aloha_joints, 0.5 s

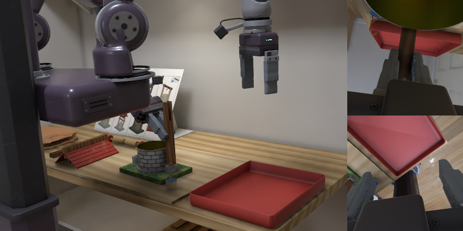R joints 36 14 13 122 0 31 -6, 312 -372 294, 0 0 -100, -49 -87 0, 94. L joints -20 19 76 79 101 46 8, 309 -68 140, -4 -74 -67, 100 -6 0, 21. Torso joints 830. Base. Camera -570 -891 460, 72 65 -22, 66 -75 -7
[-0.342, 0.329, 1.327, 1.370, 1.755, 0.806, 0.148, 0.22, 0.625, 0.243, 0.229, 2.132, -0.007, 0.538, -0.107, 1.00, 0.830, 0.000, 0.000, 0.000]

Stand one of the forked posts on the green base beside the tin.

[-0.345, 0.371, 1.337, 1.330, 1.770, 0.807, 0.131, 0.00, 0.625, 0.243, 0.229, 2.132, -0.007, 0.538, -0.107, 1.00, 0.830, 0.000, 0.000, 0.000]
